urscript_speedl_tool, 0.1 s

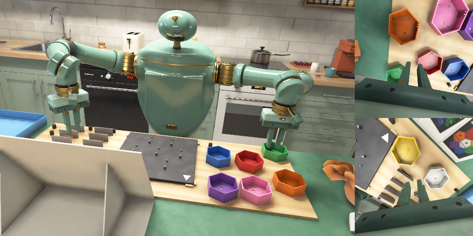R -322 397 723, 1 100 0, -72 1 -70, 18. L 352 414 716, 0 100 1, -99 0 12, 18. Base. Camera 531, 3 42 91, 100 -6 0

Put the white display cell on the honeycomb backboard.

speedl(in_tool([-0.024, 0.135, 0.138, -0.05, -0.05, 1.33]), a=5) # right
rq_move(213) # right
speedl(in_tool([0.000, 0.000, 0.000, 0.00, 0.00, 0.00]), a=5) # left
rq_move(212) # left
set_base([0.000, 0.000, 0.00])
